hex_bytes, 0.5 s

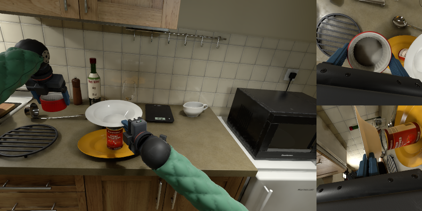R -88 362 571, -56 10 82, 6 100 -7, 3. L -373 321 628, -3 92 39, 100 0 9, 89. Camera 538, 4 43 90, 99 -10 0

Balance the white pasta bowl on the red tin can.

803878801800800800FFF801801800800800800474
